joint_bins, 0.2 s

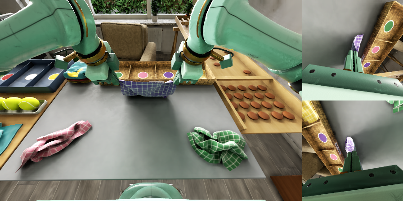R joints 105 33 -70 118 124 -125 36, 508 -97 958, 31 10 -95, -95 3 -31, 2. L joints 107 40 -72 121 124 -120 32, 505 131 958, 31 -9 -95, 95 4 31, 2. Torso joints 182. Base. Head 0 52. Camera 215 0 1207, 62 0 -78, 0 -100 0

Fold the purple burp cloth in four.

127 131 124 140 133 132 137 0 124 131 127 141 133 128 138 0 128 128 128 128 128 128
